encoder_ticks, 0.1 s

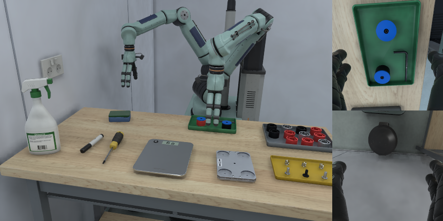R joints -41 37 -4 85 -39 84 -71, 527 70 70, 0 0 -100, 0 100 0, 152, tips 0 -92 177, 15 90 178, -15 90 178. L joints 37 -46 -31 133 -57 84 9, 9 495 62, 0 0 -100, 0 -100 0, 152, tips 0 89 177, 15 -88 178, -15 -87 178. Torso joints 331. Camera -28 1621 496, 20 -91 -36, -98 -21 0
1586,2471,2004,3014,1608,3006,1242,152,0,-92,177,15,90,178,-15,90,178,2464,1524,1698,3567,1401,3009,2153,152,0,89,177,15,-88,178,-15,-87,178,331

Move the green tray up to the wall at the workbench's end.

1586,2470,2004,3014,1608,3006,1243,152,0,-92,177,15,90,178,-15,90,178,2464,1524,1691,3573,1399,3001,2156,152,0,89,177,15,-87,178,-15,-87,178,331
